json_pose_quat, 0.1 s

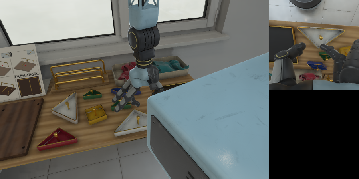R 545 23 135, 0 0 -100, 23 97 0, 48, tips 0 -41 176, 30 124 158, 0 30 177, -30 124 158. Camera 63 298 611, 72 -35 -60, -46 -89 -4
{"arm": {"position": [0.545, 0.023, 0.135], "rotation": [0.000, -0.117, -0.993, 0.002], "gripper": 0.048, "thumb": [0.000, -0.041, 0.176], "index": [0.030, 0.124, 0.158], "middle": [0.000, 0.030, 0.177], "ring": [-0.030, 0.124, 0.158]}}

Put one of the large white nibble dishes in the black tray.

{"arm": {"position": [0.548, 0.041, 0.131], "rotation": [-0.001, -0.121, -0.993, -0.002], "gripper": 0.045, "thumb": [0.000, -0.036, 0.176], "index": [0.030, 0.125, 0.157], "middle": [0.000, 0.032, 0.179], "ring": [-0.030, 0.125, 0.157]}}
